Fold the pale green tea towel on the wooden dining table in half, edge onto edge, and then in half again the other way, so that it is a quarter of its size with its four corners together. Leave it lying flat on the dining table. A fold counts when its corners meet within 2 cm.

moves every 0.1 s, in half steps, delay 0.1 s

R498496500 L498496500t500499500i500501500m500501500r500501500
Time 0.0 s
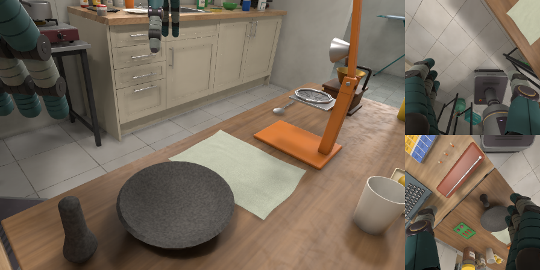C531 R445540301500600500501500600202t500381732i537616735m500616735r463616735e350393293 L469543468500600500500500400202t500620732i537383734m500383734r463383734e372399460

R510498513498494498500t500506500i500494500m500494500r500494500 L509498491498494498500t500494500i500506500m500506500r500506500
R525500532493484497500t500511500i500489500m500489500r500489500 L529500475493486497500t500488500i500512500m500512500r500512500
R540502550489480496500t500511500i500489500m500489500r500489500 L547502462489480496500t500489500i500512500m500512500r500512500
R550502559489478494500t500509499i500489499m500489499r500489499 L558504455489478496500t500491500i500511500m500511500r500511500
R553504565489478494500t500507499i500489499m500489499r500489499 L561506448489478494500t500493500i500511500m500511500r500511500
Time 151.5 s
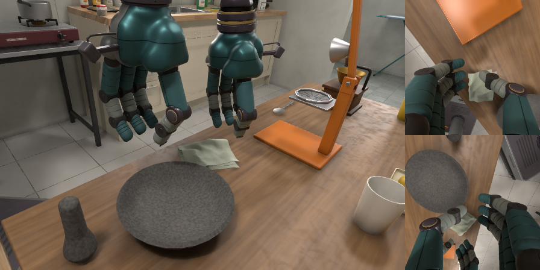C531 R476571369499600502419498559031t500469732i537529735m500529735r463529735e393429315 L526583405512599504524501403038t500534731i537466734m500468734r463467734e408472424

R498496500 L478502489512514502500i500501500
L480502487512516502500t500501500
L475504486516518501500
L471508482519522503500
L473506482514516502500
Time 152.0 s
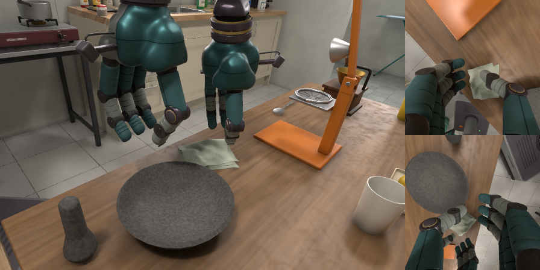C531 R476571368498600502419498559031t500469732i537529735m500529735r463529735e393429315 L521585401511598515509514401041t500536732i537467734m500467735r463467735e407471417

L476508488508506501500
L483516495502502502500
L492526499
L496526501
L496518501
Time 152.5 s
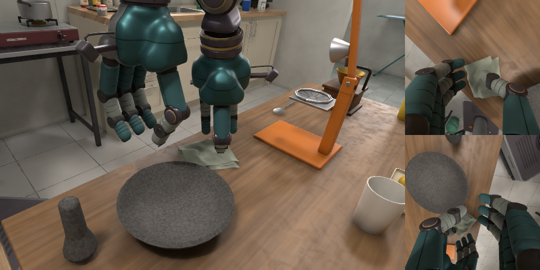C531 R476571368498600502419498559031t500469732i537529735m500529735r463529735e393429315 L517590398511597521501521402041t500536732i537467734m500467735r463467735e406471412

L496508503e507538507
L496504503500500500500e504538514
L495504505e503532506
hold
Lt500502501
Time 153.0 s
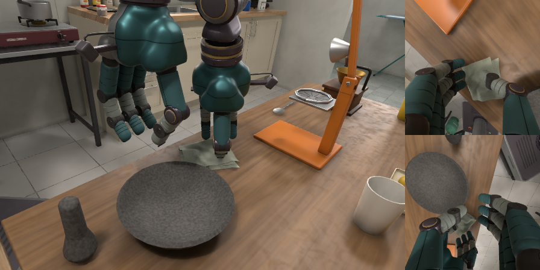C531 R476571368499600502419498559031t500469732i537529735m500529735r463529735e393429315 L517593398510597521501521402040t500535731i537467734m500467735r463467735e406475413

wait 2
Lt500503501
R498496502
R499496504
Lt500504501
hold
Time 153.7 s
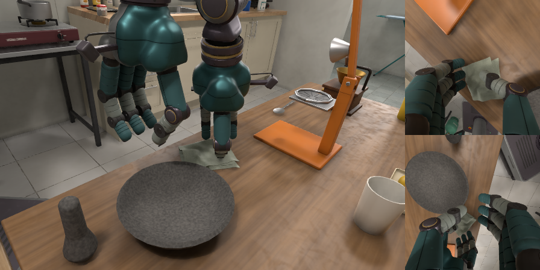C531 R476571369498600502419498559031t500469732i537529735m500529735r463529735e393429315 L517593398510597520501520402040t500535731i537467734m500467735r463467735e406475414

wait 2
L494502501500500500500t500497501i500504500m500505500r500505500
L494502499498500500500t500496501
L494502499494500501500t500496500i500504500
L496502501492500501500t500495499m500503499r500504499
L496504503486500504500t500486495i500507498m500508498r500509497
L497502505483500505500t500481493i500510497m500511497r500511496
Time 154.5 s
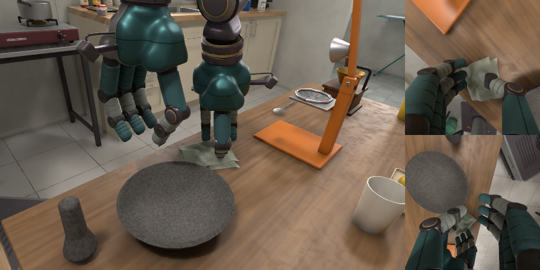C531 R476571369498600502419498559031t500469732i537529735m500529735r463529735e393429315 L518594397509598516501517401031t500530731i537471734m500472734r463472735e407475416

L497502509481500505500t500487496i500508498m500507498r500507498
L497498507481500505500t500497500i500503500m500502500r500502500
L495498507483500505500t500504503r500500502
L495500505484500502500t500506503i500499501m500499501
L497500505490500502500t500506502i500499501m500499501r500499501
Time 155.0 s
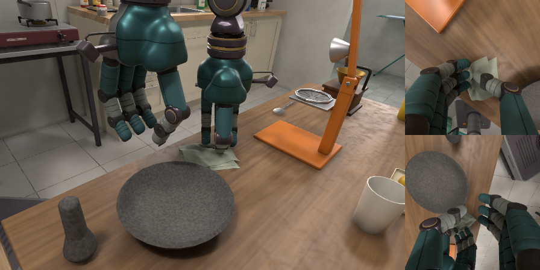C531 R476571369498600502419498559031t500469732i537529735m500529735r463529735e393429315 L518595398505600502500502400008t500516727i537479732m500480732r463480732e409478424

L494500503494500501500t500504502i500499501m500498502
Lt500504502i500499501
L494498501i500499501m500497502r500499501
Lt500502501
Lt500502501
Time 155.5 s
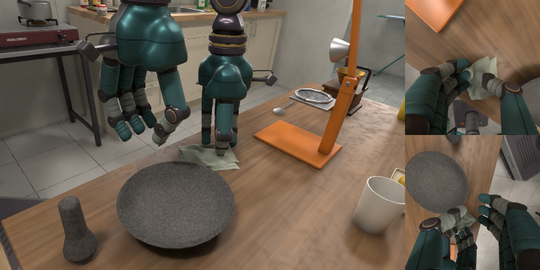C531 R476571369498600501419498559031t500469732i537529735m500529735r463529735e393429316 L518595398504600496500496400014t500523730i537477734m500481733r463479734e409477427

L494502501t500506501i500495500m500492501r500495500
L494502499t500515501i500486500m500483502r500485500
L493502497t500520500i500481500m500477501r500480500
L493502495t500517500m500478502r500483500
L495502493m500483501r500489500
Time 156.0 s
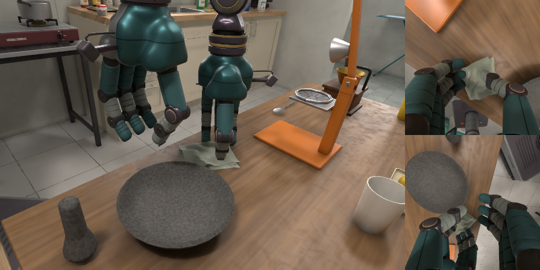C531 R476571369498600501419498559031t500469732i537529735m500529735r463529735e393429316 L518595397504600496500496400046t500539732i537462734m500464734r463465734e409478427

L495500491i500497500m500488501r500491501
L495500491m500491501r500493501
L495502493
L495502495
Lt500499500m500496501
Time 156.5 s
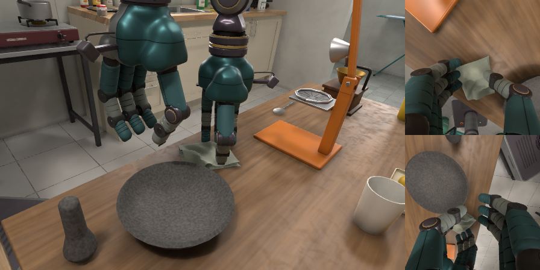C531 R476571369498600501419498559031t500469732i537529735m500529735r463529735e393429316 L518595394504600496500496400065t500546732i537457734m500452734r463454734e409480425

Lt500495499i500502500m500502500r500502500
Lt500491498i500504499m500505499r500505499
Lt500489497i500506499m500506499r500506499
Lt500493498
Lt500498500
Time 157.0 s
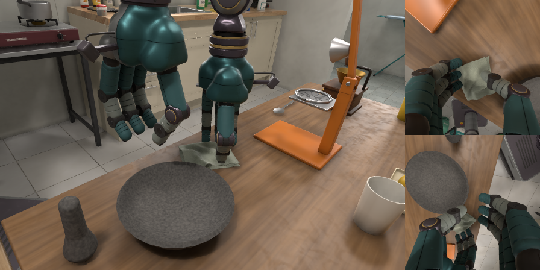C531 R476571369498600501419498559031t500469732i537529735m500529735r463529735e393429316 L518595394504600496500496400053t500537730i537461734m500456733r463458733e409481424

Lt500501501
Lt500503502i500500501m500501501r500501501
L494498499502500498500i500499501m500500501
L493496497510500496500t500502501
L493492493517500495500
L493488493521500493500i500501500m500501500r500501500
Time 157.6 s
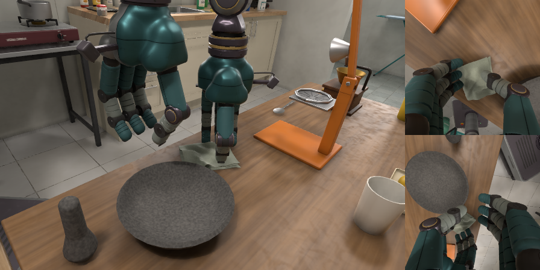C531 R476571369498600501419498559031t500469732i537529735m500529735r463529735e393429315 L518595394505600499500499400053t500539731i537462734m500457734r463459734e409479423

L493484495521500493500
L494476499515500496500
L496468501
L505462503498500498500t500504500i500497500m500502500
R498496502 L513460506489500496500t500507500i500494500m500499500r500497500
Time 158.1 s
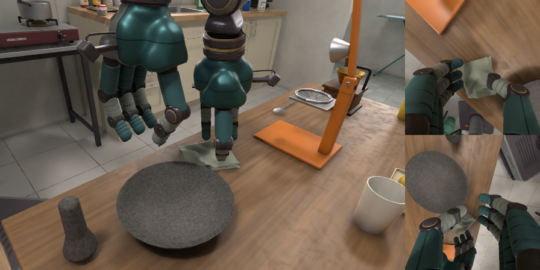C531 R476571369498600502419498559031t500469732i537529735m500529735r463529735e393429316 L518591393509599513500513401053t500539731i537463734m500458734r463460734e407474415

L523458506485500492500
L531460507482502491500
L533470507484502490500
R498498500 L527484506487500492500
L512492502
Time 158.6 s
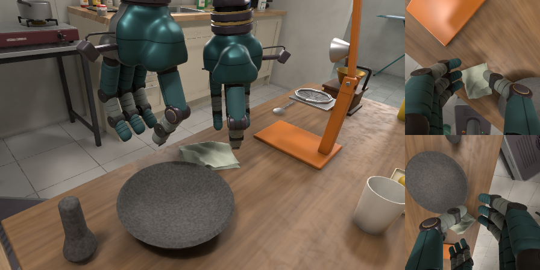C531 R476571369498600501420498559031t500469732i537529735m500529735r463529735e393429316 L526581394515599502500502400060t500545731i537457735m500457734r463457734e407467423

L502494502497500496500
hold
hold
R503496506 L504498497490490500500
R510496513 L513500492482478501500
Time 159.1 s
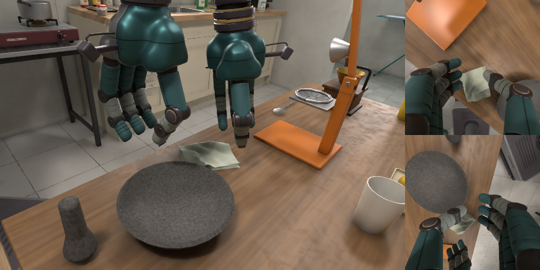C531 R476571369498600501419498559031t500469732i537529735m500529735r463529735e393429316 L528581394518598498500498400061t500546731i537457735m500457734r463457734e407466425

R520500523498500498500 L515504492478474501500
R529504532 L514504488478476499500
R537510541498502498500 L515502490478476499500
R541516542497502496500 L514502488478474499500
R541528542 L513504490480474499500
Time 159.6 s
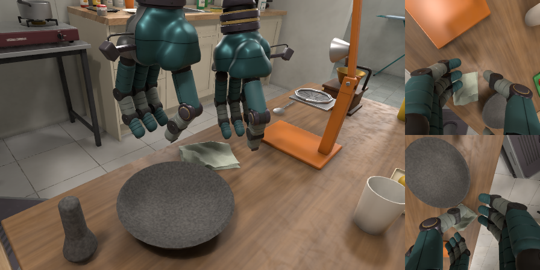C531 R483573375498600501420498560031t500469732i537529735m500529735r463529735e398435322 L533582390519597484522480405061t500546731i537457734m500457734r463457734e409474428

R536536537 L513502490480476499500
R527540530499500494500 L512500488478476499500
R520538521 L510504488480478499500
R510532515 L504516489488486498500
R505528507 L498528490
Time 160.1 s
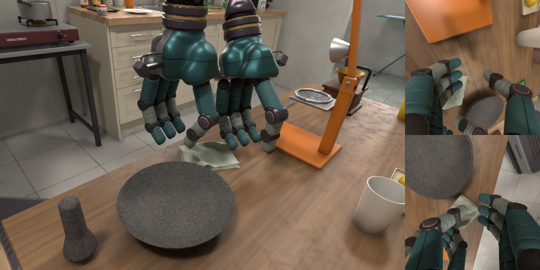C531 R492583384499600499420500560031t500469732i537529735m500529735r463529735e404448333 L537584386523593471544463418061t500546731i537457735m500457734r463457734e410477433

R500534502 L495528495
R498540500 L494520499
R498534500 L494510501
R498522500 L494504501
R498514500 L494500501
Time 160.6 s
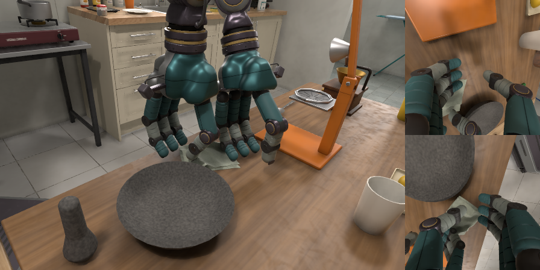C531 R493592385500600499420501560031t500469732i537529735m500529735r463529735e406454335 L538591385524592470545461419061t500546731i537457735m500457734r463457734e410482433

R498508500
R498504500e506522499 Lt500500501r500499501
Lr500498501
R498500498
hold
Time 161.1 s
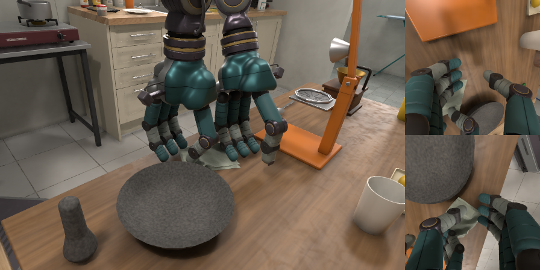C531 R493596385501600499420501560031t500469732i537529735m500529735r463528734e406456334 L538591385524592470545461419061t500546732i537457735m500457734r463458734e410483432

Rt500496500i500503500m500503500r500504500 Lr500497501
R496500499498504500500t500493501i500505500m500505500r500508501 L494498501498500498500
R496498499498508500500t500492501i500505500m500505500r500508501 L494500501
R494498499498512500500t500493501r500508501
R493498497498516500500t500494500 Lr500496501
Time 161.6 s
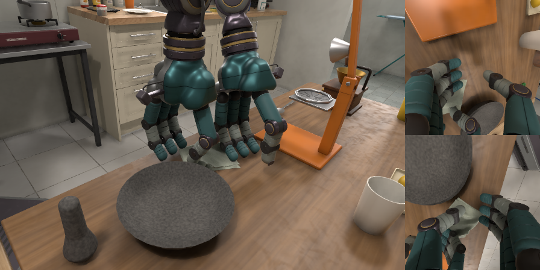C531 R493596385501600499422502563041t500464732i537533735m500533735r463533734e406455335 L538591385524592469545461420061t500546732i537457735m500457734r463458734e410482433

R493498497498518502500r500506501
R491498497498516502500
R494498499498512502500t500499500i500499500m500499500r500503501 Lr500495502
R496498499498508500500t500506499i500497499m500497499r500498500
R496500499498504500500t500512497i500494498m500494498r500494499
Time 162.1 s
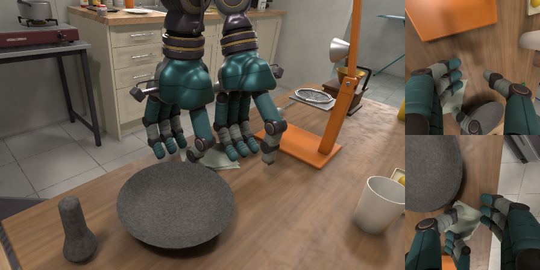C531 R492595384500600498432502573045t500460732i537534735m500534735r463536734e406454336 L538591385524592469545461420061t500546732i537457735m500457734r463458734e410482433

Rt500517495i500492498m500492498r500492498
Rt500512497 Lr500494501
Rt500504500i500497500m500497500r500497500
Rt500498502
Rt500496502i500500501m500500501
Rr500500501 Lr500494501
Rt500497501
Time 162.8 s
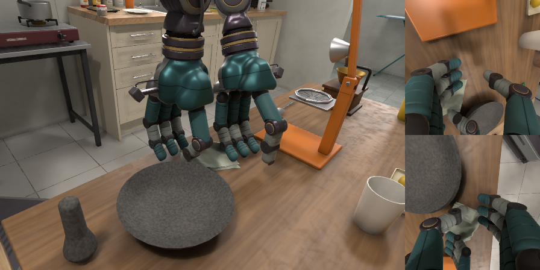C531 R492596384500600497433502574025t500472730i537526733m500526733r463528733e406454336 L538591385524592469545461420061t500546732i537457735m500457734r463457735e410483433

R498496500t500497502i500501501m500501501
R498494500
Rt500498501 Lr500493501
R498494500i500499500m500499500
R498492500
R500490500
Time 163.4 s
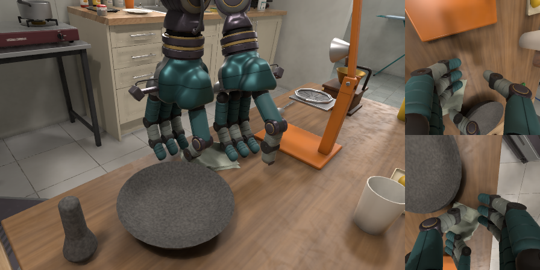C531 R492595384500600497433502574030t500469732i537527734m500527734r463529734e406454336 L538591385524592469545461420061t500546732i537457735m500457734r463457734e410483433

R498484502 Lr500493502
R495474505
R489460506t500498500i500504500m500505500r500502500
R483450507t500494500i500508500m500508500r500505500
R474444504t500495500 L494500501500500498500
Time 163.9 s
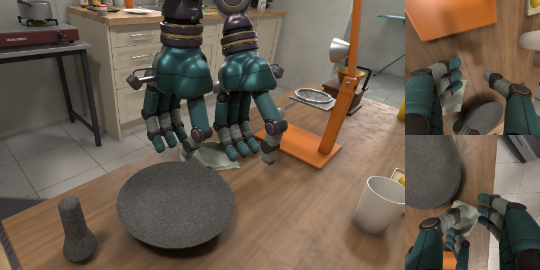C531 R491589385501600497433502574032t500468732i537528734m500528734r463529734e405450336 L538591385524592469545461420061t500546732i537457735m500457734r463457734e410483433

R462444500 Lr500494502
R457452495
R458462490
R468474491
hold
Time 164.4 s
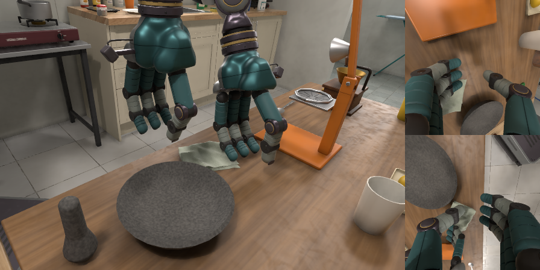C531 R481577384502600497433503574042t500464732i537534734m500534734r463533734e399435331 L538591385524592468545460420061t500546732i537457735m500457734r463456735e410482433

R496496499
hold
hold
Lr500495501
hold
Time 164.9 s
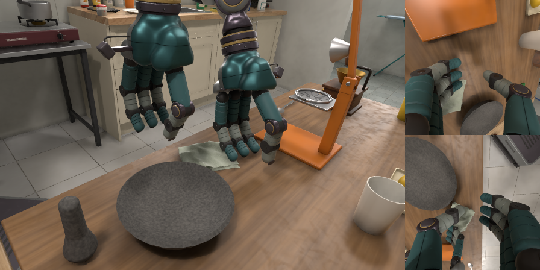C531 R480576384500600497433502574042t500464732i537534734m500534734r463533734e398434331 L538591385524592469545461420061t500546732i537457735m500457734r463456735e410482433

R498498498
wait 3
R496492501 L496498501
R492488499 L496492501
R488484500 L496486501
R484482500 L494478501502500500500r500496500
R482480501 L495460509r500498500
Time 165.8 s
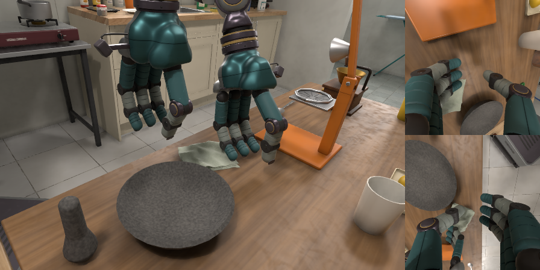C531 R479575383500600497433502574042t500464732i537534734m500534734r463533734e397432330 L538590385524592469545461420061t500546732i537457735m500457734r463454736e410481433

R480478501 L495444519r500503499
R480476501 L489440546507496503500r500504499
R480478501 L485444569511492508500r500504499
R486480498 L483454586512490512500
R488484500 L484464592510488513500
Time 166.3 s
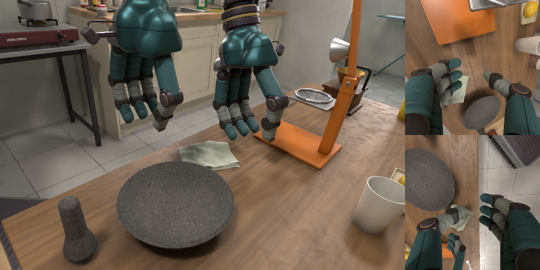C531 R474570384501600497433503574042t500464732i537534734m500534734r463533734e394426328 L537578394523594474549465420061t500546732i537457734m500457734r463455735e409469437

R490490502 L485476583508488511500r500501500
R494492501 L486482569505492507500
L488490538503496504500
hold
L494498499
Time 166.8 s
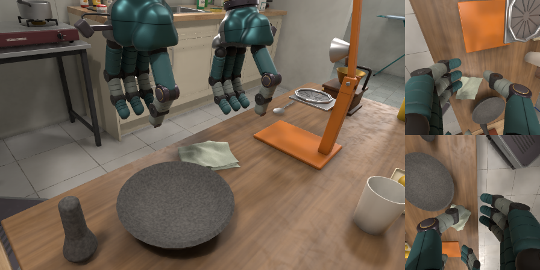C531 R472568383500600497433502574042t500464732i537534734m500534734r463533734e393424328 L534572414519596480558473423061t500546732i537457734m500457734r463456734e409466443

hold
hold
hold
L496496499
hold
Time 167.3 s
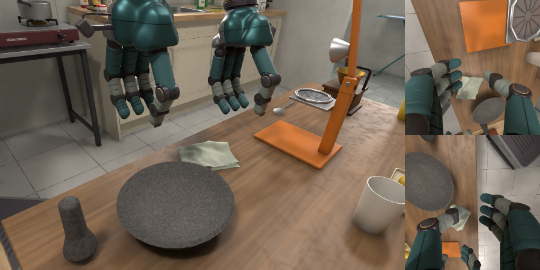C531 R472568384500600497433502574042t500464732i537534734m500534734r463533734e393425328 L534573414518596481558474423061t500546732i537457734m500457734r463456734e409466443

hold
hold
R480490489t500494500i500506500m500506500r500506500 L491488505t500506500i500495500m500495500r500495500
R461480474t500488500i500511500m500511500r500512500 L486478514t500511500i500489500m500489500r500489500
R441470457t500484500i500516500m500516500r500516500 L478460526t500516500i500484500m500484500r500484500e494468527
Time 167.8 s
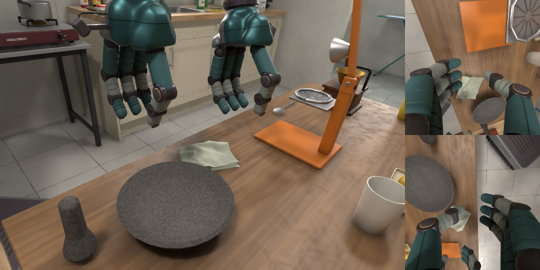C531 R471568383500600497433502574044t500463732i537535734m500535734r463535734e392423327 L534572414518597481558474423062t500547732i537456735m500456734r463456734e408465443

R427464447t500482500i500517500m500518500r500518500 L471448533t500516500i500485500m500485500r500485500e490454538
R420462444t500481500i500518500m500518500r500518500 L469444537
R423462445i500513500m500513500r500513500 L471448535
R436472453t500491500 L478462528500500502500
R455480469 L485474519
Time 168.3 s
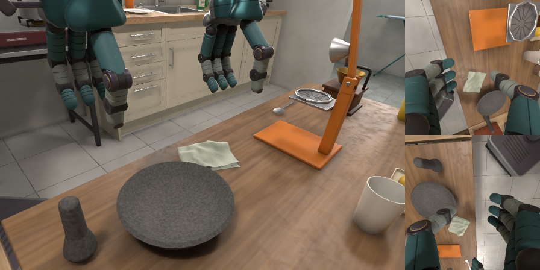C531 R451558368502600498433503574096t500437732i537561735m500561735r463561734e377407315 L527560423519596481558473423099t500565732i537438735m500438734r463438734e404447453

R477490483 L491488509
R493494495
hold
hold
hold
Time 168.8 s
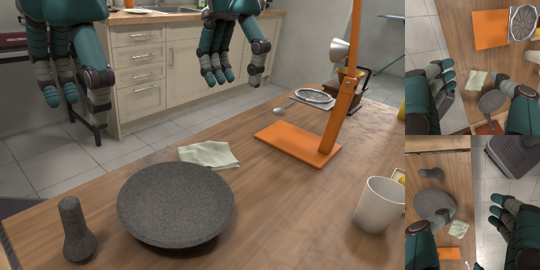C531 R447557365500600498433502574099t500435732i537562735m500562735r463562734e373404311 L526558425518597481558474423100t500566732i537438735m500438734r463437734e402445455

hold
L496494501
R498498500 L498494500
hold
hold
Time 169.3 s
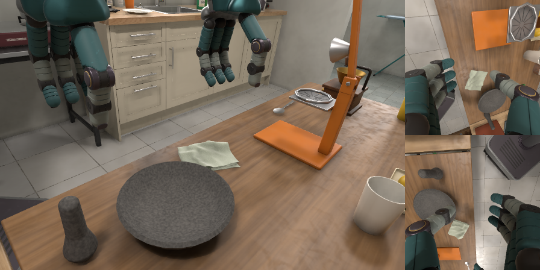C531 R447557365500600498433502574099t500435732i537562735m500562735r463562734e373404312 L526557425518597481558474423100t500566732i537438735m500438734r463437734e402444455

hold
L497500494504512499500t500495500i500506500m500506500r500506500
L496504486510526498500t500489500i500511500m500511500r500511500
L496512472512532498500t500488500i500512500m500512500r500512500
L496518464512532498500t500488500i500512500m500512500r500512500
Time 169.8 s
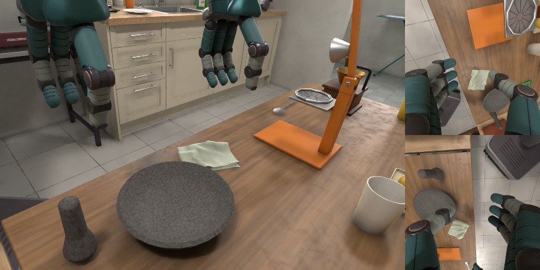C531 R447557365500600497433502574099t500435732i537562735m500562735r463562734e373404312 L526559423516597483547478415086t500559732i537445735m500445734r463445734e403446453

L495526456512530498500t500488500i500512500m500512500r500512500
L495532454512530496500t500487500i500512500m500512500r500512500
L494538448512530496500t500487500i500512500m500512500r500512500
L492542449512530498500t500487499i500512500m500512500r500512500
L494546448512530498500t500492500i500506500m500505500r500506500
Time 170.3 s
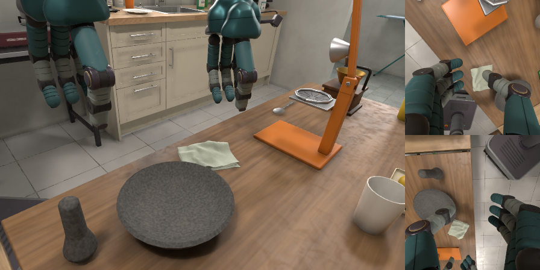C531 R447557365500600497433502574099t500435732i537562735m500562735r463562734e373404312 L525568411514599489519487403050t500541732i537463735m500463734r463462735e406454442

L494548450512530496500t500492498i500504499m500503499r500503499
L493550455512530496500t500498500i500502500m500502500r500502500
L494548459512530496500t500496500i500504500m500504500r500504500
L495544468510530496500
L495542479510526496500t500494498i500503499r500502499
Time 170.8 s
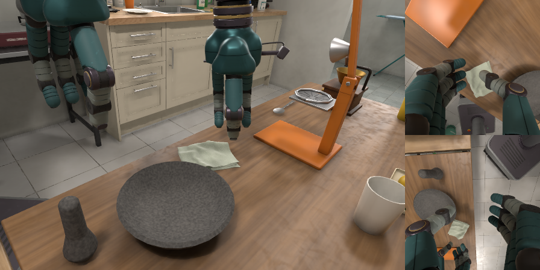C531 R447557365500600498433502574099t500435732i537562735m500562735r463562734e373404312 L525582398513599497489498401036t500533732i537470734m500470734r463470734e408466430

L496540488506516497500t500484495i500508498m500508498r500508498
L495538497t500498500i500501500m500501500r500501500
L497528505t500493498i500504499m500504499r500504499
L496520503t500507503i500497501m500497501r500497501
L498512500t500506502
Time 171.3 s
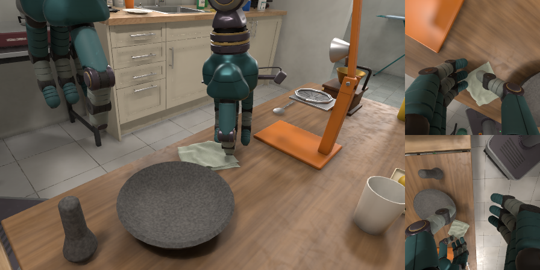C531 R447557365500600498433502574099t500435732i537562735m500562735r463562734e373404312 L524593396513599499479502402022t500524729i537475733m500474733r463474733e409474426

L496508501
Lr500498501
Lr500497502
hold
Lr500496502
Lr500496502
L496502501504500497500
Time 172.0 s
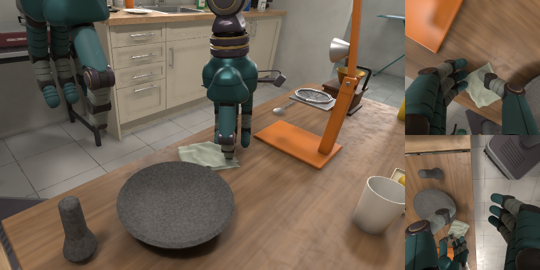C531 R447557365500600498433502574099t500435732i537562735m500562735r463562734e373404312 L525594396514599499479502402030t500530732i537473734m500472734r463474734e409476425

L496502501506500497500r500495502
hold
L496502503r500495502
L496502503r500495502
hold
Lt500504500i500496500m500497500r500491502
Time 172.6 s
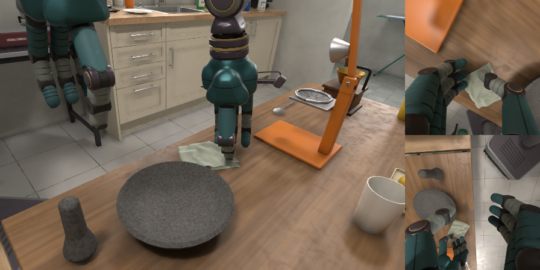C531 R447557365500600498433502574099t500435732i537562735m500562735r463562734e373404312 L525594396514599502479505402030t500530732i537472734m500472734r463473734e408476423

L496502501500498500500t500511501i500491501m500491501r500484502
L496502501500496500500t500514500i500490500m500491500r500482501
L498502498500494498500t500513500i500493500m500493500r500484501
L497502496498492498500t500511500r500488501
L497500494498492498500
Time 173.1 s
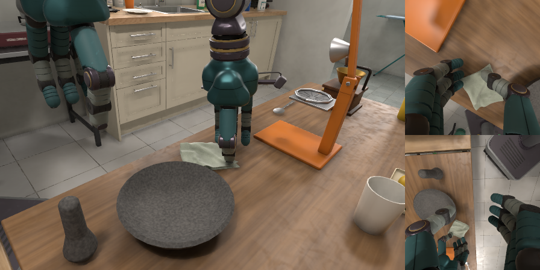C531 R447557365500600498433502574099t500435732i537562735m500562735r463562734e373404312 L525595395514599503483505402050t500541731i537462734m500463734r463458735e408477422

L497500494498492500500t500504501i500501500m500501500r500496500
Lt500492499i500504499m500505499r500505499
Lt500480496i500509498m500509498r500513498
L494500501500500498500t500472491i500513496m500513496r500518496
Lt500479493i500511497m500511497r500514497
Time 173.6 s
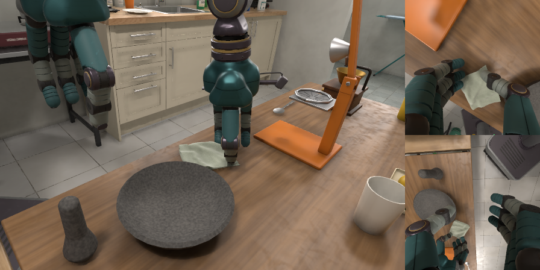C531 R447557365500600498433502574099t500435732i537562735m500562735r463562734e373404312 L525595394514599503487504401037t500533729i537468733m500468733r463462734e408480421

Lt500490498i500507499m500507499r500508499
Lt500502503i500502501m500502501r500502501
Lt500508505i500499502m500499502r500499502
Lt500511505i500497502m500497502r500497502
Lt500509504i500498502m500497502
